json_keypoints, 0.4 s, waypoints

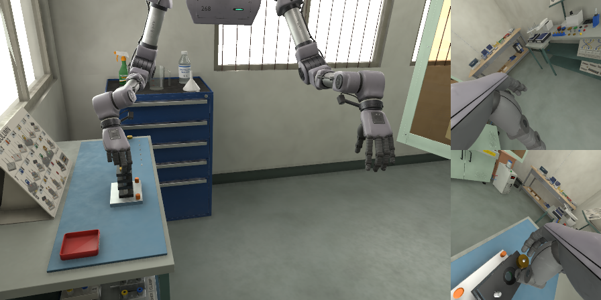R 438 -329 140, 0 -2 -100, 86 52 -1, 35, tips 15 22 124, 23 72 125, 5 72 125, -11 40 66, -27 38 59. L 592 425 269, 0 0 -100, -100 0 0, 96, tips 15 12 123, 26 -105 124, 5 -106 125, -16 -106 122, -40 -102 103. Base. Camera 1528 0 703, -91 2 -41, 0 100 3
{"right": {"points": [438.6, -327.2, 260.3, 414.6, -343.6, 140.7, 461.5, -315.3, 140.0], "thumb": [15.1, 21.9, 123.9], "index": [22.7, 72.0, 124.7], "middle": [5.0, 71.6, 125.0], "ring": [-11.3, 39.8, 66.3], "little": [-27.1, 37.9, 59.4]}, "left": {"points": [592.3, 424.6, 388.8, 534.3, 424.6, 268.9, 650.3, 424.6, 268.8], "thumb": [15.0, 12.0, 123.1], "index": [25.9, -105.4, 124.4], "middle": [5.0, -106.2, 125.3], "ring": [-16.1, -106.3, 121.7], "little": [-39.7, -102.0, 103.2]}, "base": [0.0, 0.0, 0.000]}

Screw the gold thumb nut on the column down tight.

{"right": {"points": [439.4, -327.7, 260.7, 434.8, -354.9, 140.8, 443.6, -300.9, 140.6], "thumb": [15.0, 22.1, 123.9], "index": [23.2, 72.0, 124.7], "middle": [5.0, 72.0, 125.0], "ring": [-11.5, 40.0, 65.8], "little": [-27.4, 37.8, 59.5]}, "left": {"points": [592.5, 424.7, 389.0, 534.5, 424.7, 269.0, 650.5, 424.7, 269.0]}, "base": [0.2, 0.0, 0.000]}
